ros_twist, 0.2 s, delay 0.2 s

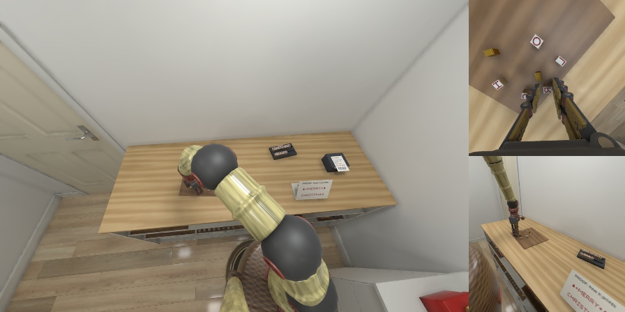R 336 528 894, -1 0 -100, -59 -81 1, 28. Base. Camera 44 219 1833, 53 14 -84, 26 -96 0

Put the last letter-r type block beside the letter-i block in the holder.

twist: {linear: {x: 0.000, y: 0.000, z: 0.000}, angular: {x: 0.00, y: 0.00, z: 0.00}}
gripper: {position: 0.013}
cmd_vel: {linear: {x: 0.000, y: 0.000}, angular: {z: 0.00}}
